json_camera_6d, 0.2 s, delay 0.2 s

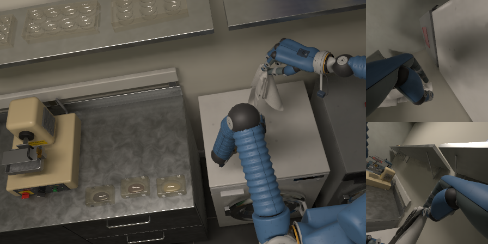R 350 -221 1581, -36 16 92, -77 -61 -20, 0, tips 26 59 199, 31 84 201, 11 72 101, -19 69 90. L 332 -24 1887, 9 -66 75, -99 4 15, 20, tips 27 -43 198, 28 -108 200, 11 -70 120, -18 -65 106. Camera 1847, -14 -48 -86
{"right": {"position": [0.350, -0.221, 1.581], "rotation": [-0.527, 0.778, -0.342, -0.769, -0.608, -0.196], "gripper": 0.000, "thumb": [0.026, 0.059, 0.199], "index": [0.031, 0.084, 0.201], "middle": [0.011, 0.072, 0.101], "ring": [-0.019, 0.069, 0.090]}, "left": {"position": [0.332, -0.024, 1.887], "rotation": [0.122, 0.751, 0.649, -0.989, 0.035, 0.146], "gripper": 0.020, "thumb": [0.027, -0.043, 0.198], "index": [0.028, -0.108, 0.200], "middle": [0.011, -0.070, 0.120], "ring": [-0.018, -0.065, 0.106]}}

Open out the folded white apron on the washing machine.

{"right": {"position": [0.350, -0.221, 1.581], "rotation": [-0.527, 0.778, -0.343, -0.770, -0.608, -0.196], "gripper": 0.000, "thumb": [0.028, 0.069, 0.196], "index": [0.033, 0.073, 0.197], "middle": [0.011, 0.072, 0.101], "ring": [-0.019, 0.068, 0.090]}, "left": {"position": [0.332, -0.027, 1.890], "rotation": [0.123, 0.750, 0.650, -0.989, 0.038, 0.143], "gripper": 0.021, "thumb": [0.027, -0.042, 0.198], "index": [0.028, -0.108, 0.200], "middle": [0.011, -0.070, 0.120], "ring": [-0.018, -0.065, 0.107]}}
